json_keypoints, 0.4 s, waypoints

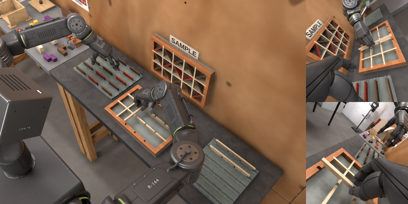R 529 121 56, -5 11 -99, -6 99 11, 1, tips 13 32 105, 18 46 104, 4 45 101, -9 33 55, -17 33 50. L 528 330 143, 0 0 -100, -50 86 0, 81, tips 13 11 103, 20 -89 104, 6 -90 105, -8 -33 56, -18 -33 50. Base. Camera 41 -435 995, 45 45 -78, 71 -70 0
{"right": {"points": [534.9, 108.4, 175.1, 529.3, 110.4, 54.7, 528.1, 131.7, 57.1], "thumb": [13.1, 31.8, 104.7], "index": [17.7, 46.2, 103.9], "middle": [3.8, 45.4, 101.4], "ring": [-8.5, 33.4, 55.2], "little": [-17.4, 32.8, 50.0]}, "left": {"points": [527.8, 330.4, 262.7, 502.6, 373.7, 142.6, 553.2, 286.7, 142.9], "thumb": [12.7, 10.6, 103.2], "index": [19.7, -89.0, 104.3], "middle": [5.5, -89.5, 105.2], "ring": [-8.4, -33.4, 55.7], "little": [-18.2, -32.7, 50.0]}, "base": [0.0, 0.0, 0.000]}

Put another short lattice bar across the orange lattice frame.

{"right": {"points": [532.7, 114.9, 169.6, 532.0, 113.5, 49.2, 531.0, 133.4, 50.7], "thumb": [13.2, 42.5, 101.5], "index": [17.8, 41.1, 101.7], "middle": [3.7, 41.6, 99.8], "ring": [-8.6, 33.5, 54.8], "little": [-17.7, 32.8, 50.3]}, "left": {"points": [528.3, 331.2, 262.6, 503.0, 374.1, 142.4, 552.9, 286.8, 142.9], "thumb": [12.6, 10.4, 103.3], "index": [19.2, -89.1, 104.2], "ring": [-8.5, -33.5, 55.6], "little": [-17.9, -32.8, 50.4]}, "base": [-0.3, -0.3, 0.000]}
